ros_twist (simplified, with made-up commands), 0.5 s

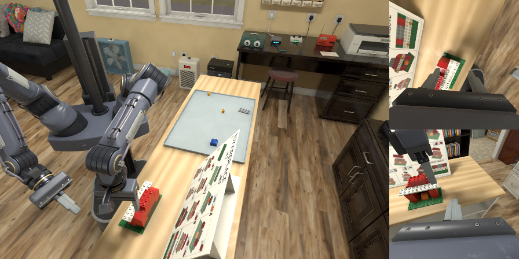R 578 -46 127, 61 59 -53, 69 -72 0, 0. L 612 100 130, 0 0 -100, -32 -95 0, 69. Base. Camera 1012 210 765, -72 22 -66, 29 96 0

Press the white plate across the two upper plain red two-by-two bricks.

right_twist: {linear: {x: 0.000, y: 0.000, z: 0.000}, angular: {x: 0.00, y: 0.00, z: 0.00}}
right_gripper: {position: 0.001}
left_twist: {linear: {x: -0.030, y: 0.017, z: 0.004}, angular: {x: 0.00, y: 0.00, z: 0.66}}
left_gripper: {position: 0.069}
cmd_vel: {linear: {x: 0.000, y: 0.000}, angular: {z: 0.000}}
